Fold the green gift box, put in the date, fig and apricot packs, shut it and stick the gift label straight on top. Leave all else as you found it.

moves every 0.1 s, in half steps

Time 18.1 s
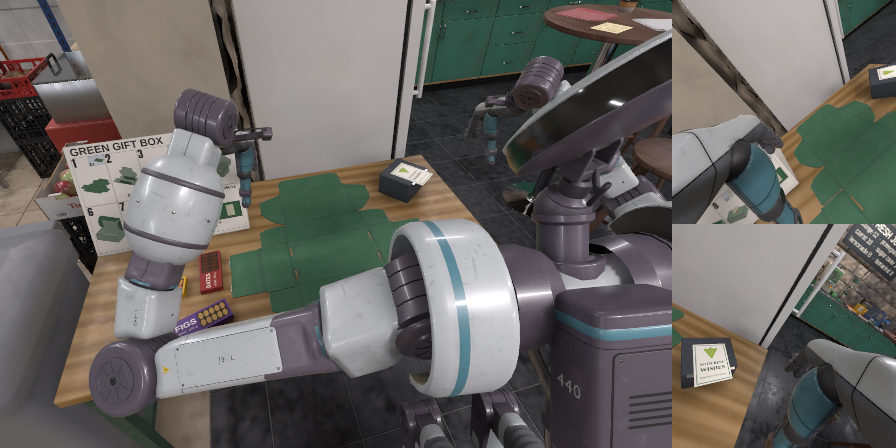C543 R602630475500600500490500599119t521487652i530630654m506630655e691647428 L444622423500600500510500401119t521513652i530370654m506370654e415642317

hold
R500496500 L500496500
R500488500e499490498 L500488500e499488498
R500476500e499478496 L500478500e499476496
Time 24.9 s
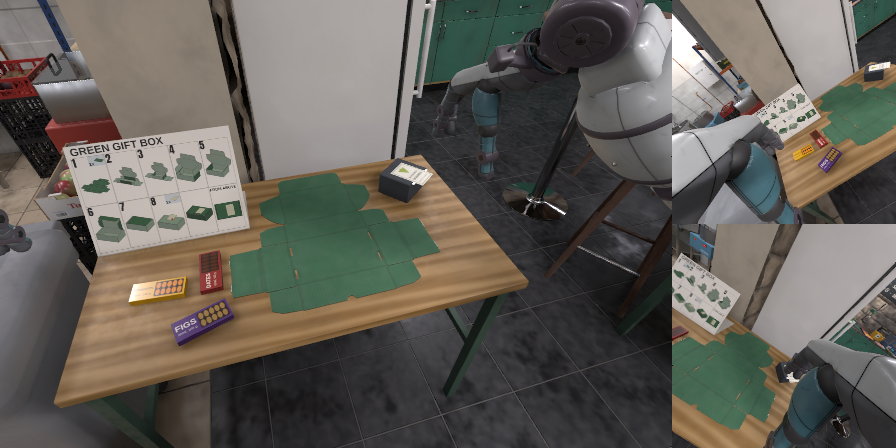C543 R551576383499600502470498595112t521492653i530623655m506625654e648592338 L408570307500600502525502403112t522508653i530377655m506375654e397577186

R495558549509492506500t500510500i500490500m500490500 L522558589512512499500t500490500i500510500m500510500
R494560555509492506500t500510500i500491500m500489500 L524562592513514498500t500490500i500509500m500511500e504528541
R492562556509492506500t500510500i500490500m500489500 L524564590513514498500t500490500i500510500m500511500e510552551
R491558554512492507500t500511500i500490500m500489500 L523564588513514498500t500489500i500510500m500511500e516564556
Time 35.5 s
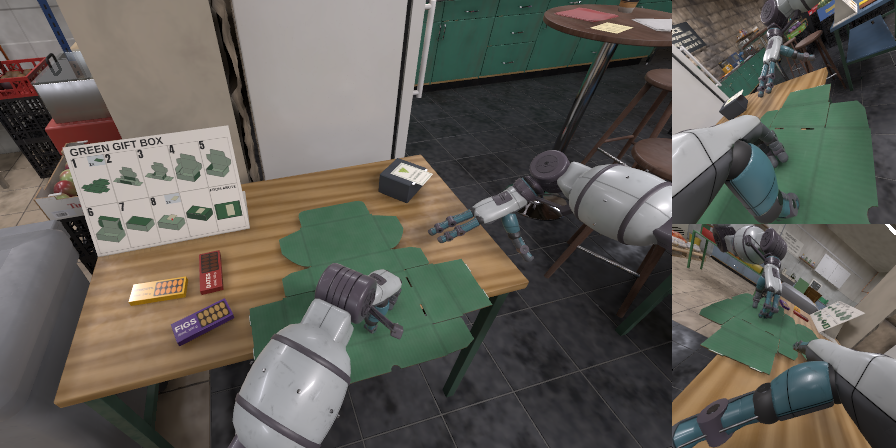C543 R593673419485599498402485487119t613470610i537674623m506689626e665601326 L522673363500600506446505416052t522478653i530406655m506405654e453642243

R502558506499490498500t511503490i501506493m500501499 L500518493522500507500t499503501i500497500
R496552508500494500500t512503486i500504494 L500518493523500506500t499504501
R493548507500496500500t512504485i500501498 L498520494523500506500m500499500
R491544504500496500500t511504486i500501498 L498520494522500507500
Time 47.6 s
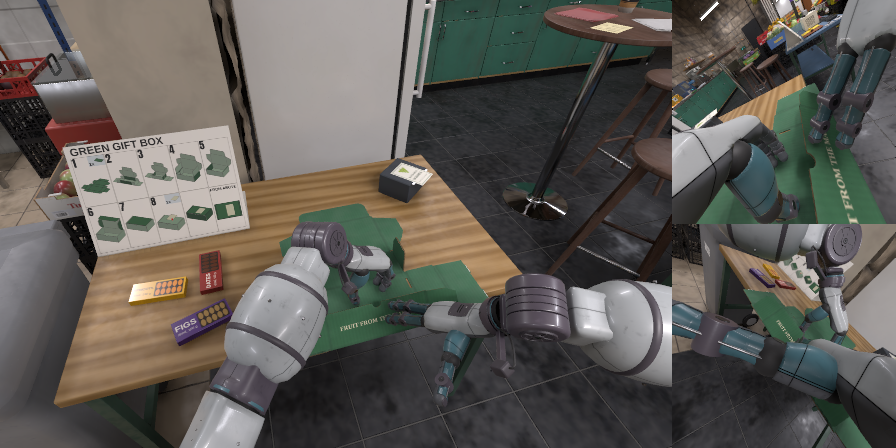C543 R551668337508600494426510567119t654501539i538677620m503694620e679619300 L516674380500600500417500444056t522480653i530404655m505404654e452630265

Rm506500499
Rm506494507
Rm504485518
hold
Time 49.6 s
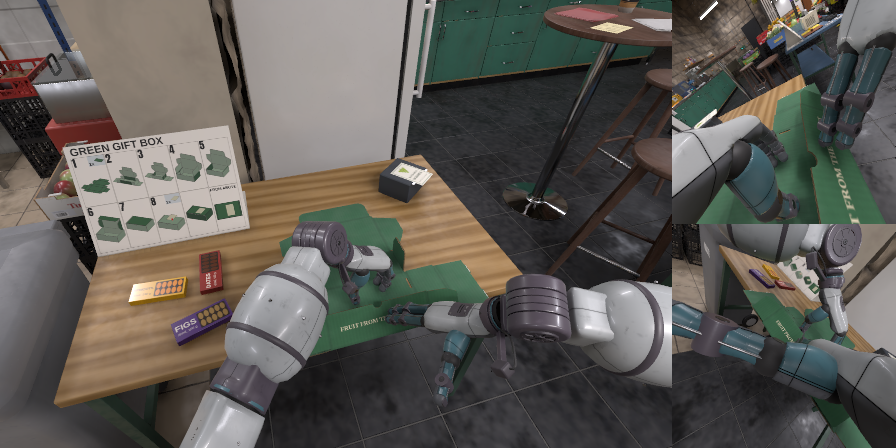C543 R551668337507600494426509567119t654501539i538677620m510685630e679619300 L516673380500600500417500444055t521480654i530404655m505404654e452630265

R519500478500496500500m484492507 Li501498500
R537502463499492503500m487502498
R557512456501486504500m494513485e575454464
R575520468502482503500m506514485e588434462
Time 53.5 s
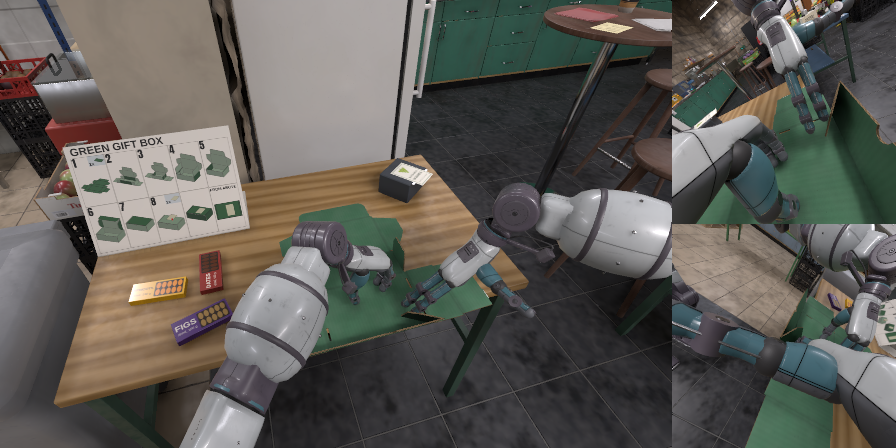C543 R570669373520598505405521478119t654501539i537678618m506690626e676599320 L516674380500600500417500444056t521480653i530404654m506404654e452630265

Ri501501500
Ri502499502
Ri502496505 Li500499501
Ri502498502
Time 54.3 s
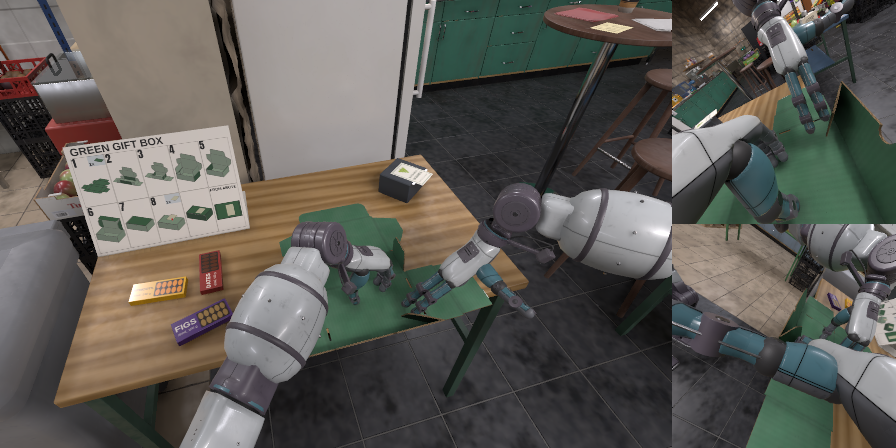C543 R570669373520598505405521478119t654501539i539679616m506689626e676599320 L516673380501600500417501444056t521480653i530404655m506404654e452630265

Ri497500501 Li500498500
Ri497497505
Ri498495507
Ri501493508
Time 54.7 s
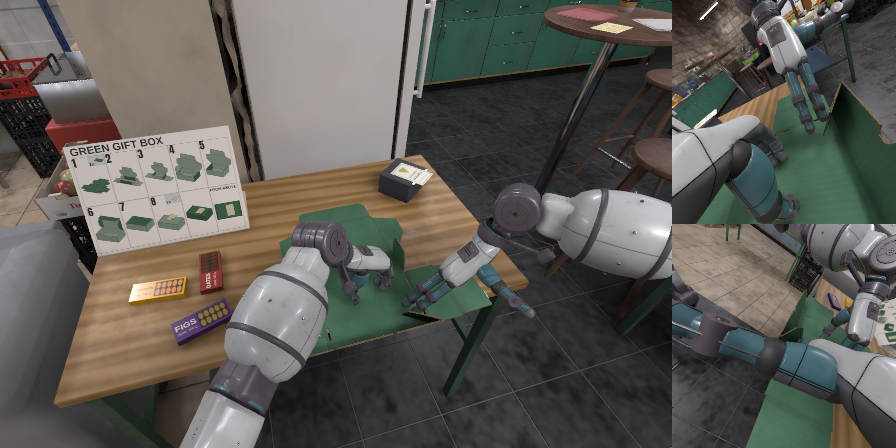C543 R570669373520598505405521478119t654501539i535676621m506689626e676599320 L516673380500600500417500444056t521480653i530404655m506404654e452630265

Ri504495506
Ri506498502
Ri507503496
Ri505505493
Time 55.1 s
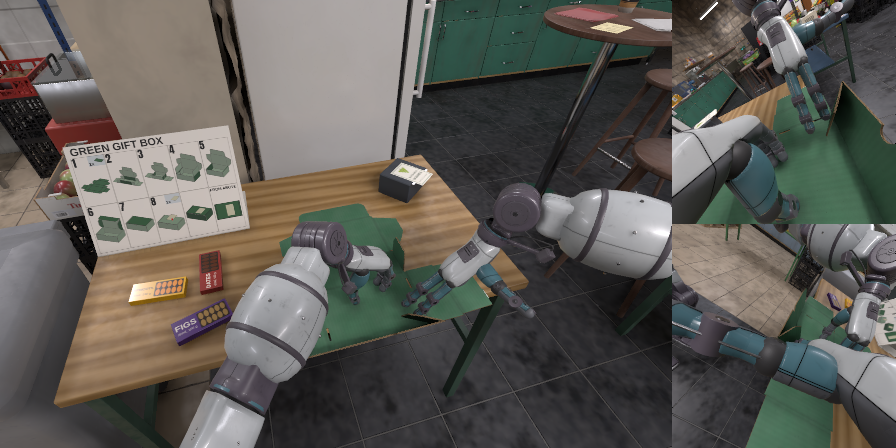C543 R570669373520598505405521478119t654501539i541674623m506689626e676599320 L516673380500600500417500444056t521480653i530404655m506404654e452630265

Ri502505492 Lt498499500
Ri497506492
Ri493506492
Ri490504496
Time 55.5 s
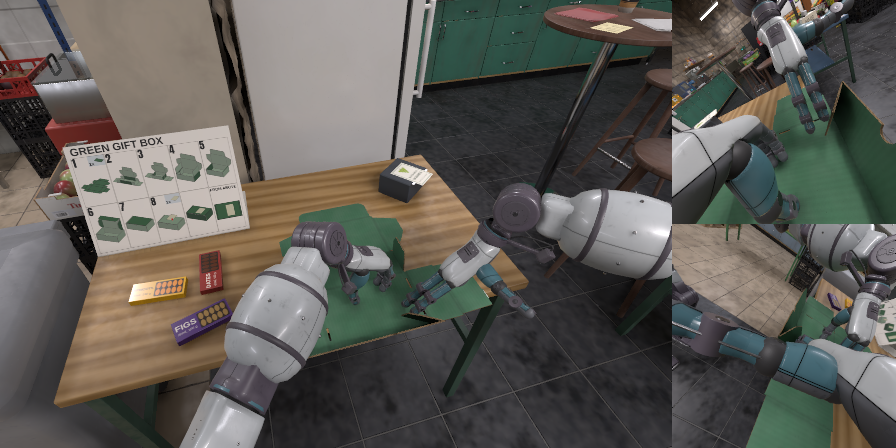C543 R570669373520598505405521478119t654501539i536682613m506689626e676599320 L516674380500600500417501445056t521480653i530404655m506404654e452630265

Ri492499502
Ri497495508 Lt498499501
Ri505492510
Ri512489512
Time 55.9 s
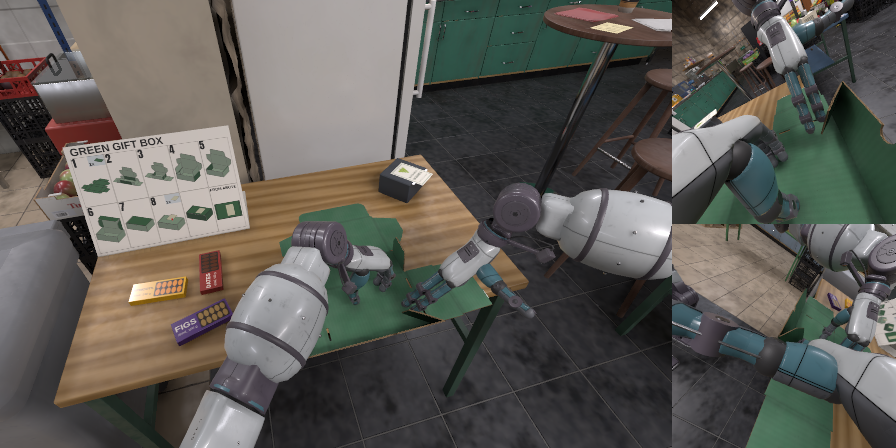C543 R570669373520598505405521478119t654501539i534676622m506689626e676599320 L516673380500600500417500445056t521480653i530404655m506404654e452630265

Ri514490509
Ri514495503
Ri508504494 Lt499499500
Ri499513486
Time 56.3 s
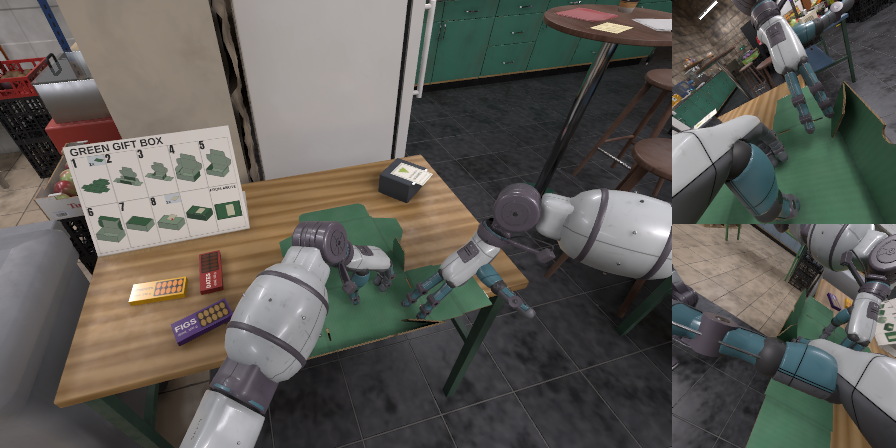C543 R570669373520598505405521478119t654501539i548672624m506689626e676599320 L516673380500600500417500445056t521480653i530404655m506404654e452630265

Ri487515483 Li501498500
Ri486512484
Ri486506491
Ri489498502
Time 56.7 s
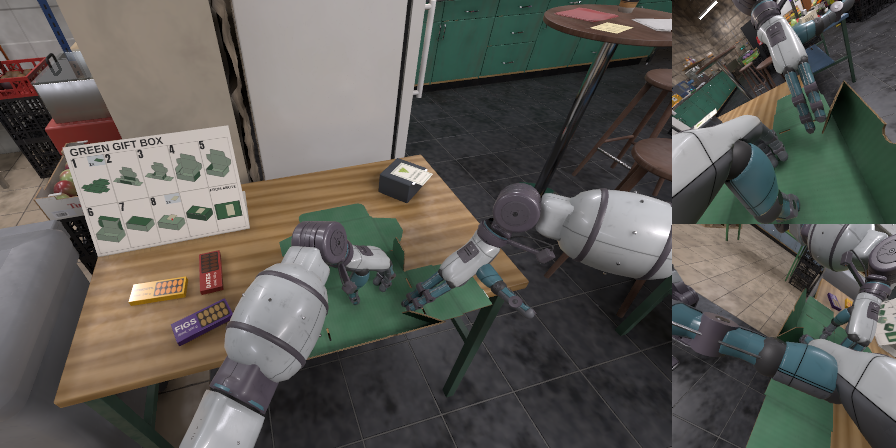C543 R570669373520598505405521478119t654501539i530687606m506689626e676599320 L516674380500600500417500444056t522480653i530403654m506404654e452630265

R504504507498502501500i496492511e506492501 Li500499501
R524504518498510504500i507489516
R545504520499520506500i514488515
R562498502500530507500i513493508
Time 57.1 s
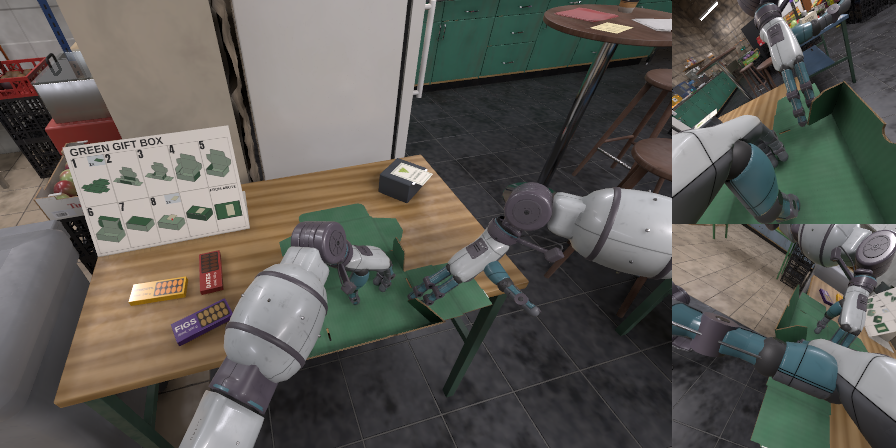C543 R576669375518598503402518487119t654501539i538673625m506689626e680597318 L516673380501600500417501445056t522480653i530404655m506404654e452630265

R565490478500534507500i504500499
R566482465498536508500i499505494 Lt498499501i499499500
R555476460498534508500i497505495
R534458468500526510500
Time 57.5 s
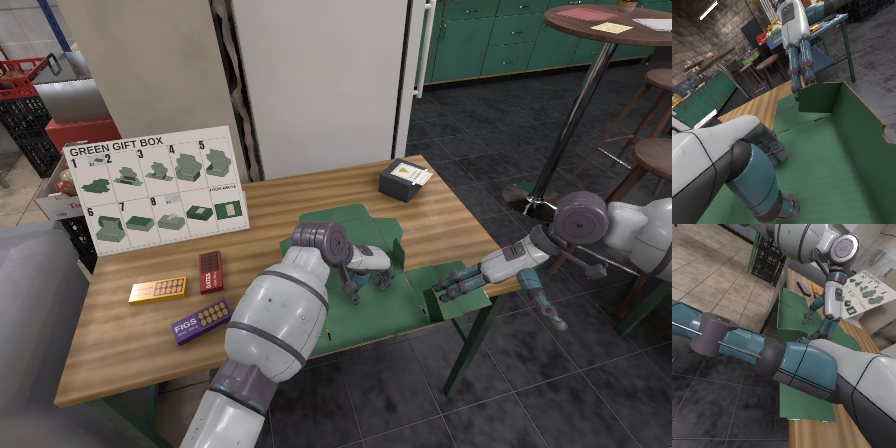C543 R589664367512599499402512512119t654501539i538677620m506689626e697590306 L516673380500600500417500445056t521480654i530404655m506404654e452630265

R512444478501516512500
R495438489501508512500 Lt499499500
R491450494500504507500
R493472500
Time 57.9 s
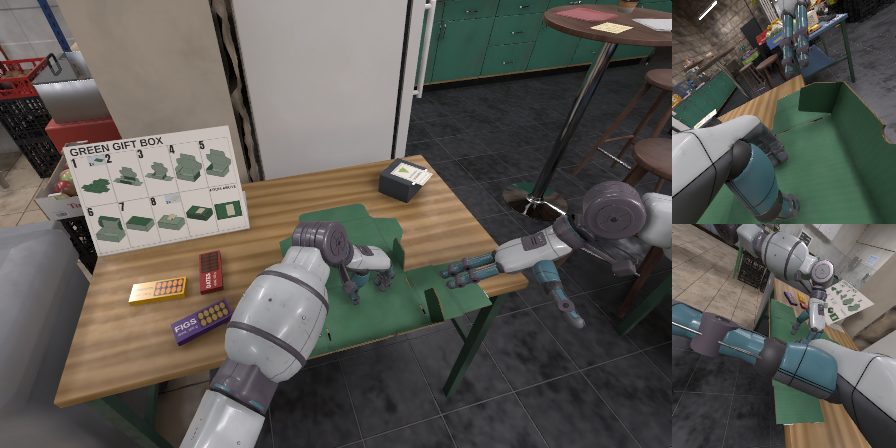C543 R588652363506600500402506518119t654501539i538678620m506689626e704584301 L516673380500600500417500445056t521480653i529404655m506404654e452630265

R497494502498500501500 Lt500499500
Li500499500
Lt500499500
R497504507 Lt500499500
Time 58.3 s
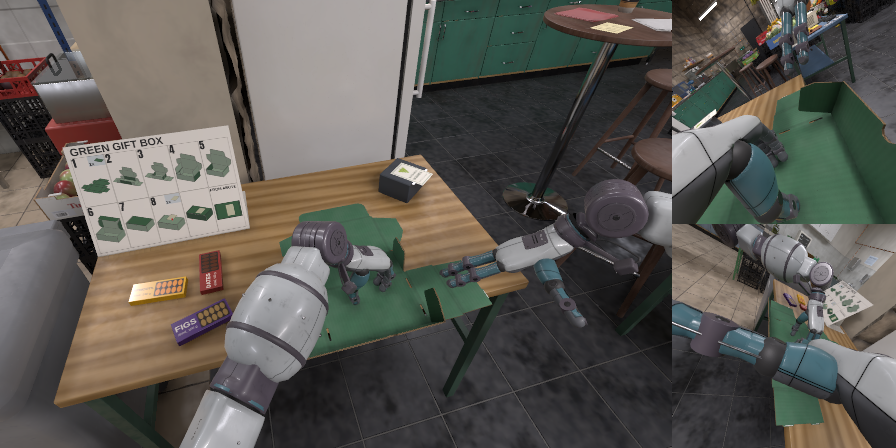C543 R588652363505600499402505518119t654501539i538677620m506689626e704584301 L516674380500600500417500445056t522480653i530404654m506404654e452630265

Li500499500
R497504507
R497504507
hold
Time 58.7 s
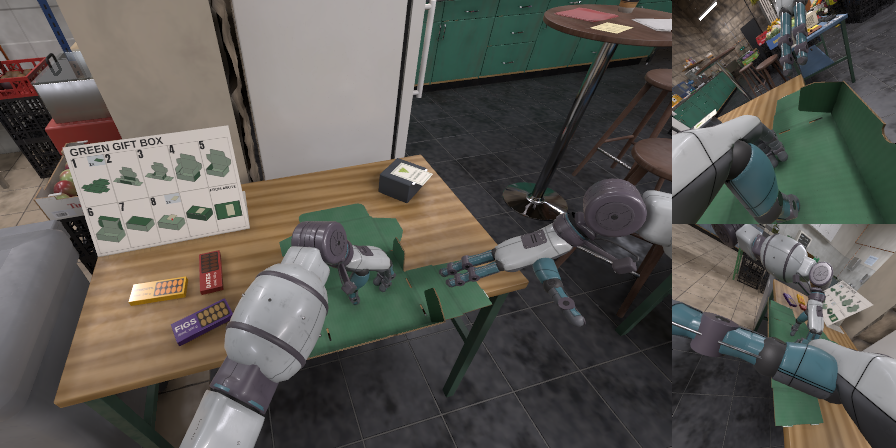C543 R588652364505600499402505518119t654501539i538677620m506689626e704584301 L516674380500600500417500445056t522480653i530404654m506404654e452630265

hold
R473496513499502503500t499497508i498494506m500490509e485504517 L498508497
R444486524t483485548i493451533m499437529 L495478496
R418478532501504504500t455480580i492441533m499436526 L481446496i501500501
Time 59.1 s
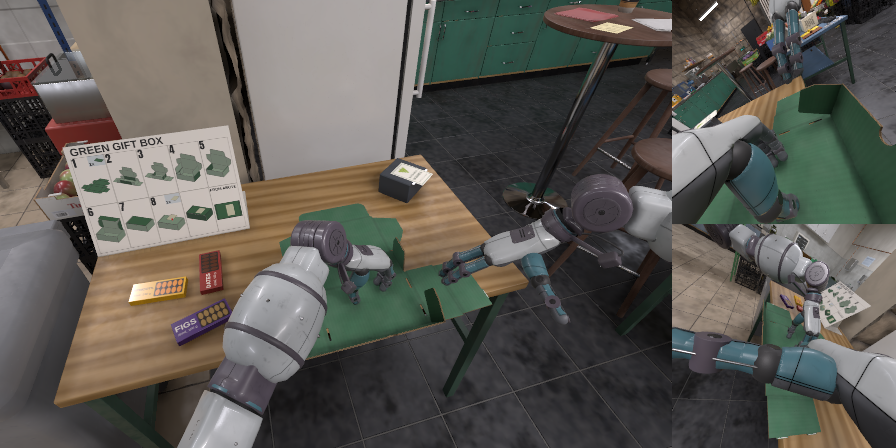C543 R580650367504600499402504519119t645490571i533649644m506649651e701586304 L516671379501600500417501445056t521479653i530403655m506404654e451630264

R406476532502506506500t421488588i495450521m500451512 L458420495502498496500t500501500i500501500m499500500
R399482525502508506500t394509565i498474505m500482501 L433430483502494496500i500501500
R396490517501510504500t413518532i500486501m500491500 L413448479501492497500
R395498508502512503500i500489500m500492500 L401460478501494497500
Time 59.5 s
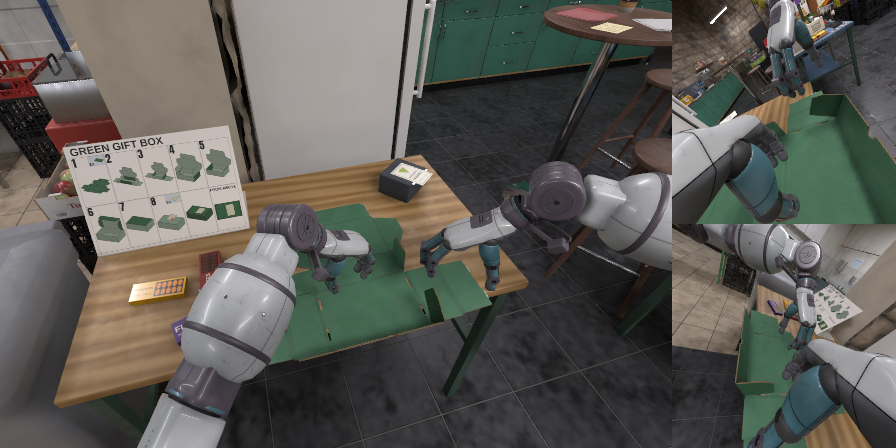C543 R559646372500600499403500525097t530495653i530608655m506617654e687593315 L501656377502600502419503442056t521480653i530404655m505404654e442626260

R396506503502514503500t483510501i500489500m500491500 L397460480501494497500
R397514495502516503500t496508500i500490500m500490500 L399460479499494498500
R398518489501516502500t499510500i500495500m500489500e425538529 L398460482499492498500
R405528487501516502500t499510500i500497500m500489500 L395468487501494497500
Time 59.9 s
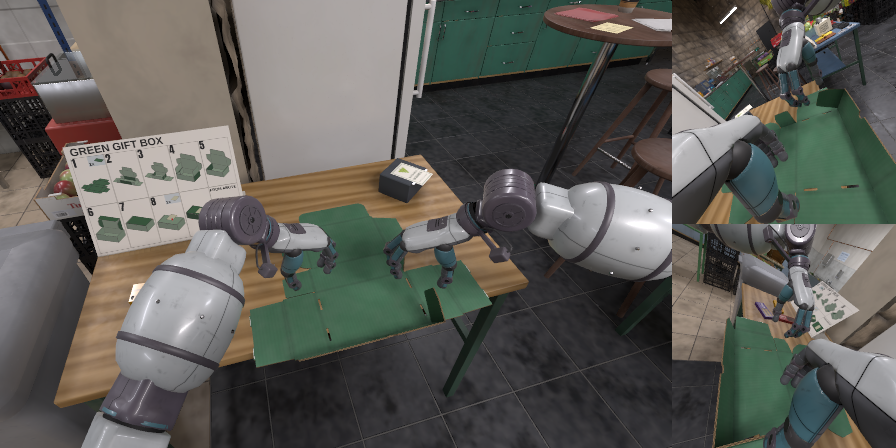C543 R538648371499600500406499535074t522506653i530598655m506604654e671602322 L480648373504600503422505438056t521480653i530404655m505404654e431620253

R412538492501514502500t500511500m500495500 L392480493501496497500
R424556488501512502500t500511500m500495500 L390500505501496497500
R432560488503508501500t500503500i500496500m500498500 L392516515501498497500
R442560486503508501500t501513499i500489499m500493499 L393530520502500496500
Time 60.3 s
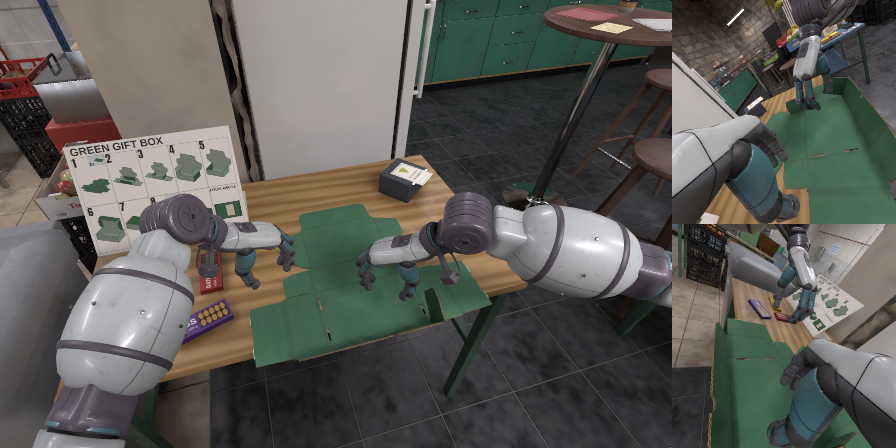C543 R523658369498600501409498542059t521516653i530594655m506598654e657610324 L458648374506600505423508437056t521480653i530404655m505404654e425616248

R452550486t500501500i500501500m500498500 L397530519503500498500
R474534491500504500500t500502500i500502500m500499500 L409530516502500499500
R491514497i500506500m500502500 L430524514502500499500
R502504499m500501500 L461514510
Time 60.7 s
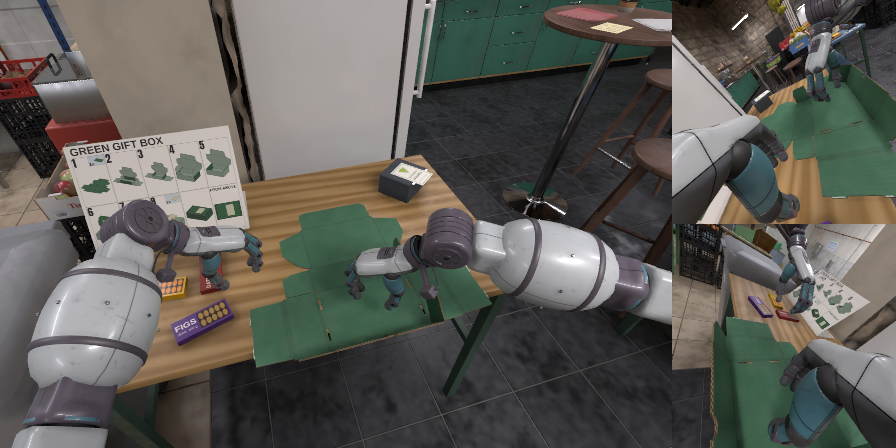C543 R518663368498600501411498545055t522520653i530595654m506596654e651615323 L440653377509599506423511437056t521480653i530404655m505404654e424614251

L487508502
hold
hold
L500502500
hold
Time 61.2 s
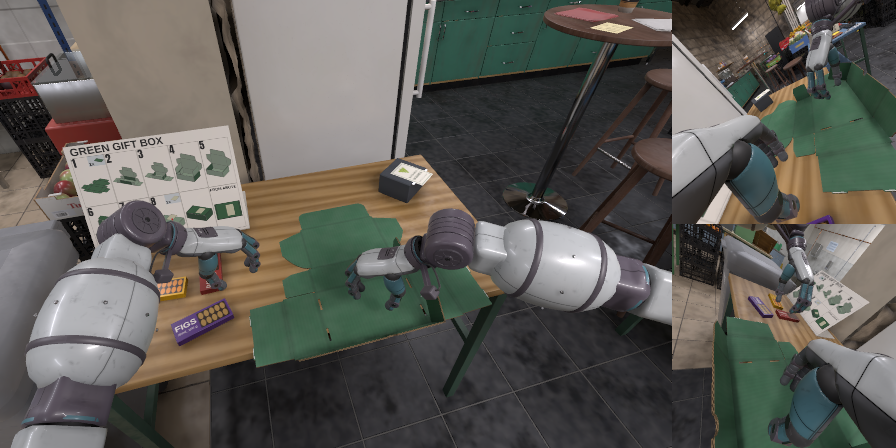C543 R518663368498600501411498545056t522520653i530596654m506596654e651615323 L440653377508599506423510437056t521480653i530404655m505404654e424614251

R501502497
R504500495
R504500495 L500502500
hold
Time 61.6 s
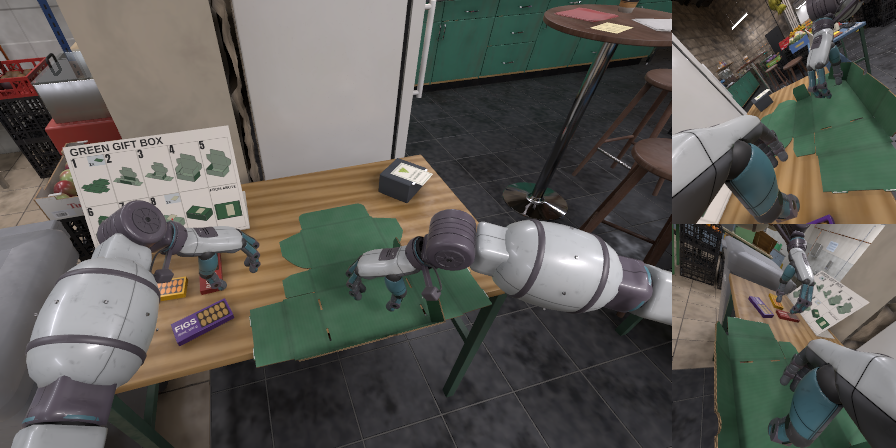C543 R518663367498600501411498545056t522520653i530596654m506596654e652615322 L440653378508599506423510437056t521480653i530404655m505404654e424614251

R499502498
hold
L500502500t504505500i500496500m500495500
Lt514522500i500482500m500482501
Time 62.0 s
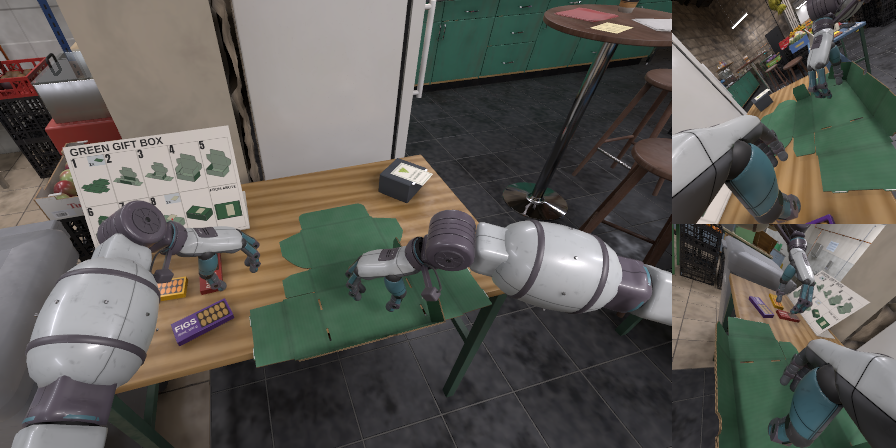C543 R518663367498600501411498545056t522520653i530596654m506596654e652615322 L440653378508599506423510437062t524483653i530401655m505401654e425614251

Lt514521501i500480499m501480501
Lt513524498i502480498m501479500
Lt513525494i503480496m501479498
Lt513524492i504480495m500479497
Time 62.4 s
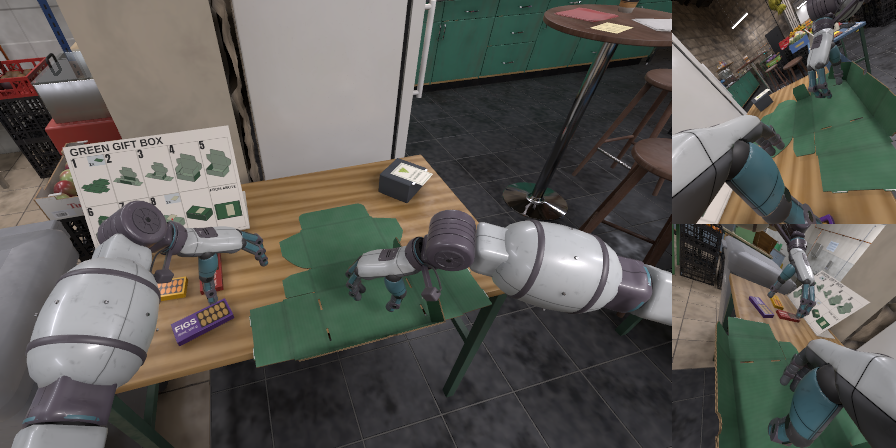C543 R518663367498600501411498545056t522520653i530596654m506596654e652615322 L440653378508599506423510437119t543517650i532372652m506371654e425614251

Lt513520490i503480493m500479495
Lt515517489i502481492m500480494
Lt513513489i501481490m500480492
Lt511508492i501482489m500480491
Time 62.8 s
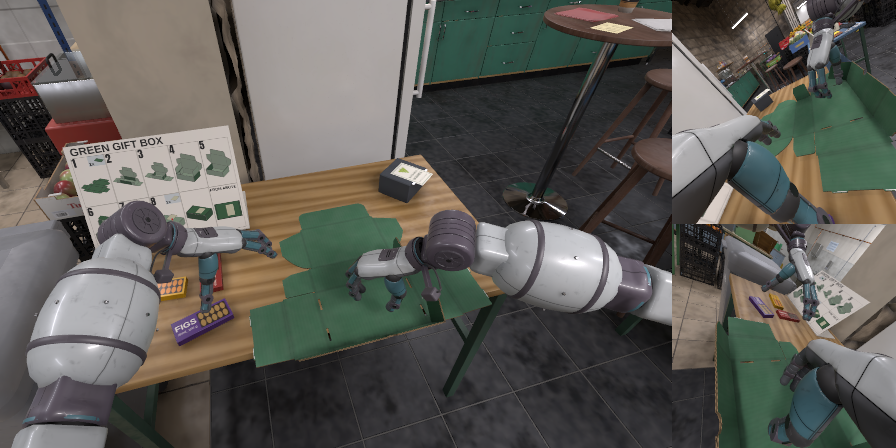C543 R518663367498600501411498545056t522520653i530596654m506596654e652615322 L440653378508599506423510437119t561535638i535347641m506345646e425614251

Lt513507491i501485489m500482490
Lt512502494i502487490m500487493
Lt516500493i501489489m500491495
Lt516499493i501491491m500493497
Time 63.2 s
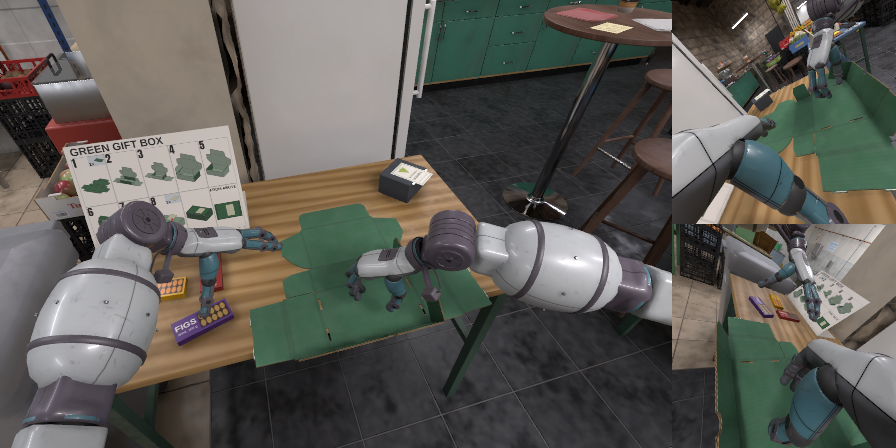C543 R518663367498600501411498545056t522520653i530596654m506596654e652615322 L440653378508599506423510437119t579538630i537330628m506327637e425614251

Lt515498493i501494493m500494497
Lt516499491i501494493m500494497
L502500499t516499490i501494493m500494497
Lt514499489i501494493m500494496
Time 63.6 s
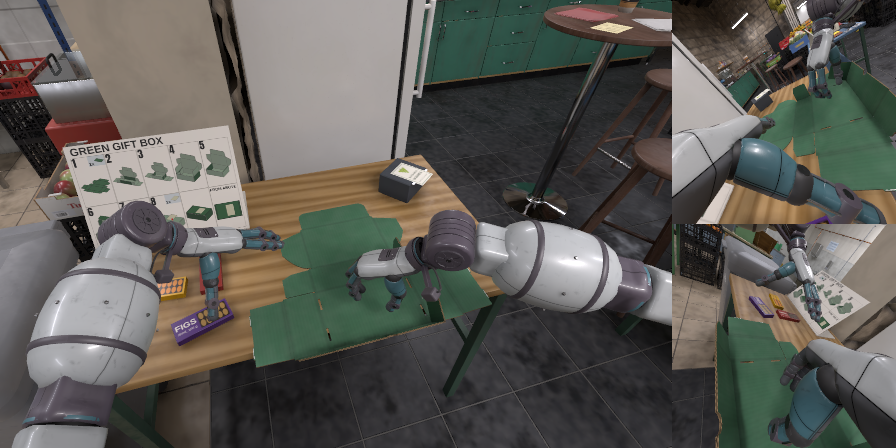C543 R518663367498600501411498545056t522520653i530596654m506596654e652615322 L440653377508599506423510437119t601527623i537326624m506318633e425614251

Lt514503485i501494493m500494496
Lt512504486i500495494m500494495
Lt510499489i500497496m500495495
R501506497 L496504501500502500500t511499487i500499499
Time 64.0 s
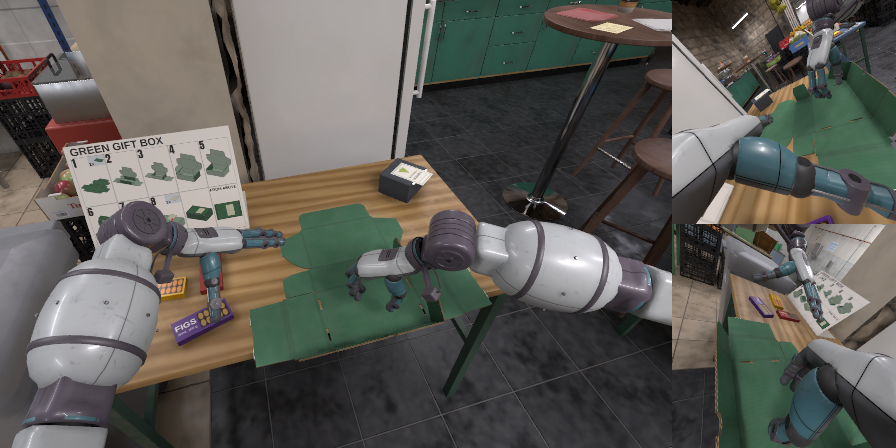C543 R518663367498600501411498545056t522520653i530596654m506596654e652615322 L440654377508599506423510437119t617527607i538321618m506311626e425614251

R502524489 L485520496502508499500t509501488i500500499
R503542479 L476540492502516499500t507499492
R503552476 L468556488501522497500t509496488i500502501
R502546482e505514487 L463558489501524497500t511496485i500502502
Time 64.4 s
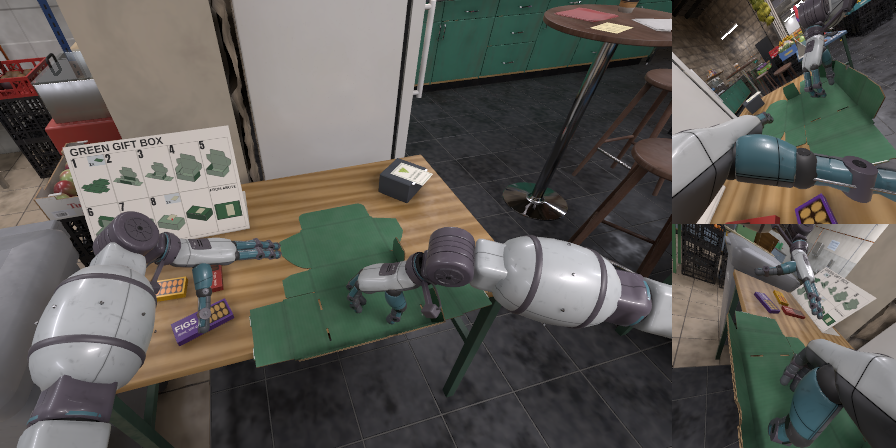C543 R519671363498600501411498545056t522520653i530596654m506596654e653619319 L435662376510599506416512447119t629524593i538322618m506310625e426614253

R502540492 L459562486501524497500
R501530497503500501500 L466560489502522499500t506497491
R502522496512500504500 L474558494502520499500t508496486
R503522493519500507500 L484560498500514500500t508495484
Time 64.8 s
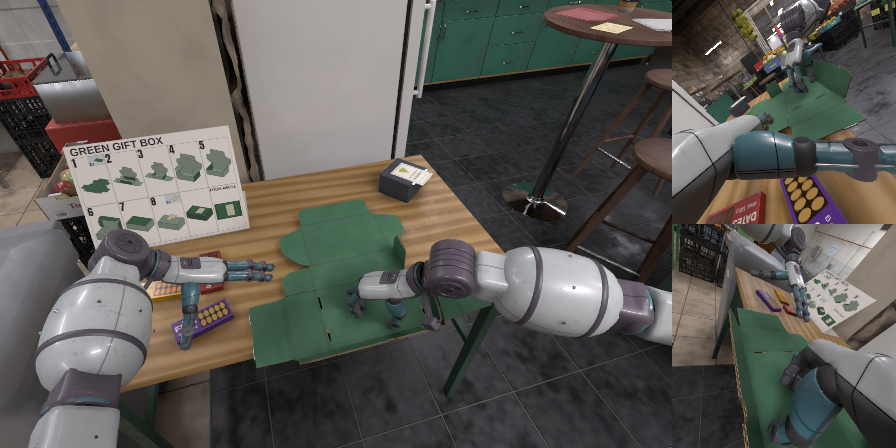C543 R519674362496600506411494544056t521519653i530596654m506595654e654620317 L428674373514599506409515461119t641515578i538323619m506310625e429613259

R503520493523500506500m500502501 L495556503500510500500t507495484
R504520495523498506500 L500550507500506500500t506495484
R504520495523498506500i500501501 L501544509500504500500t505495488
R502520496521500505500t499502500m500502502 L508536512t504496490
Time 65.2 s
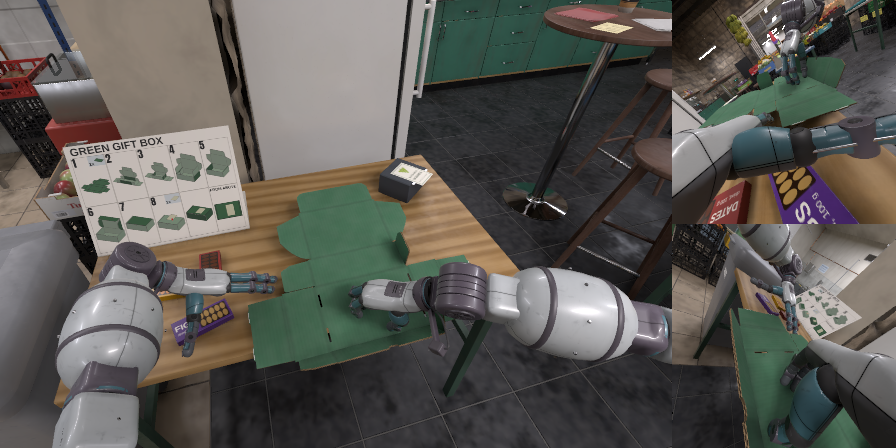C543 R519674361492597523411483542056t522519653i530596655m506595654e658624312 L428684374515599506408516465119t649508559i538323619m506310625e434613265

L527520515t503495489
L543504514t504494485
Rm500502501 L543484514498500501500t503495487
L536468510498500501500t502497489e490500485
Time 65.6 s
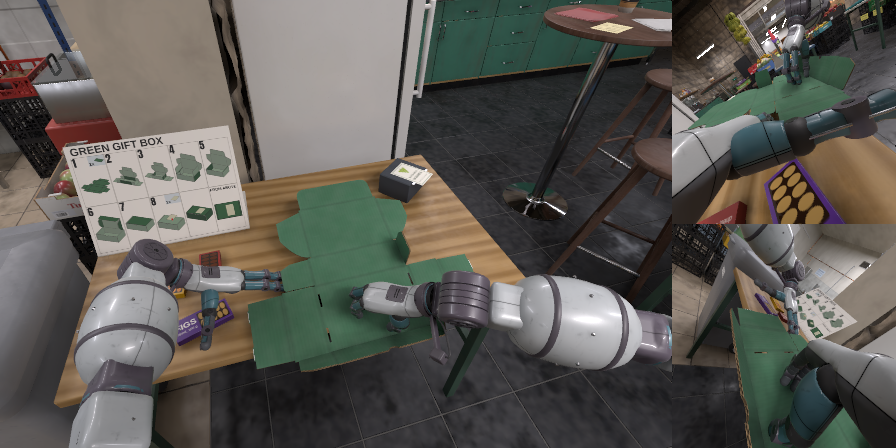C543 R519674361491596526411481542056t521519653i529596655m506596655e658626309 L437683376514599505408515465119t654499545i538323619m506310625e436616265

L524446508498500504500t500499493
R500520507497500499500t500502501i501501500m501503501 L519430504497500507500i500499500
R500520507489500498500 L532426508497502507500t500501498
R500520510481498493500t500503500 L542438512497500509500i500498498
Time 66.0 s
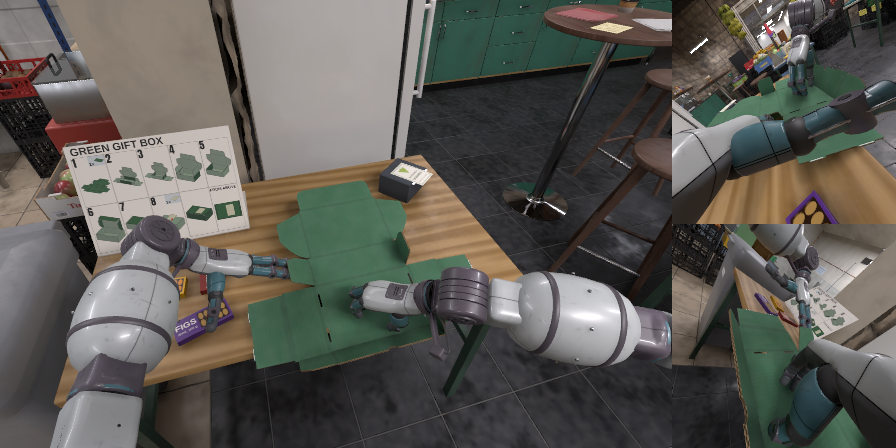C543 R519674361492597522411483543056t521520654i530596655m506596654e658625310 L442669377508600504407509465119t654498540i537323620m506311626e432614262

R498520511476498492500 L553460517495500511500
R498522511474500494500 L555482521493500512500i500500499
R498522508474500494500 L553504522493502512500m501497497
R498524508477500494500m500504502 L548514521495500511500i500501501m502496496
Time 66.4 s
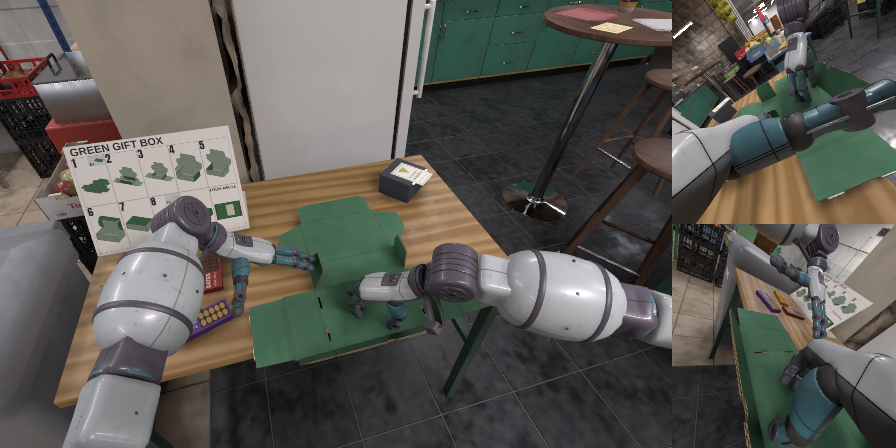C543 R519674362497600505411495544056t521520653i530597655m506596654e654621316 L453666380498600499406498465119t655497540i538322619m506310625e433613265

L541522518497500509500m502496495
L539524515497500509500m502499498
Rm500504501 L536526514497500507500m500498497
Ri499500499 L533528514497500507500m499502501
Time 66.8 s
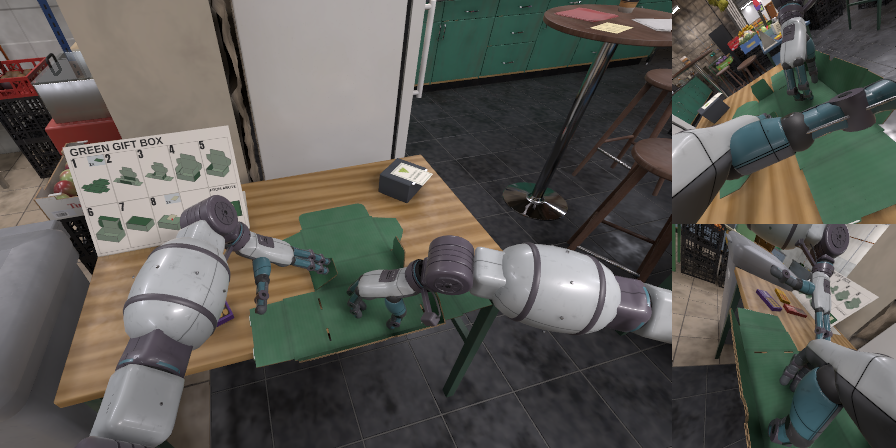C543 R519674362498600502411498545056t521519653i530596655m506596654e653620318 L461671383493600497407492464119t655497540i538323620m508307622e437615268

Rt500503500m500504501 L528530513m498504504
L521524510499502506500m497507507
L511514505m497506508
Ri500500501m500504502
